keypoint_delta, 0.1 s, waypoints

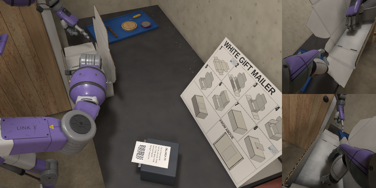R -222 761 761, -6 100 -2, -17 0 99, 56, tips 15 11 125, 21 83 126, 4 83 126, -12 84 122. L -354 719 1051, -16 99 1, -98 -16 13, 0, tips 27 -84 87, 27 -143 97, 5 -40 64, -10 -38 59. Base. Camera 1615, 0 74 68, 100 0 0

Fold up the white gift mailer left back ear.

R500526500498500504502500496t500502500m500499500r500497500 L540520519500500502500500502t500500500i500500500m500500500r500501501 B500500500
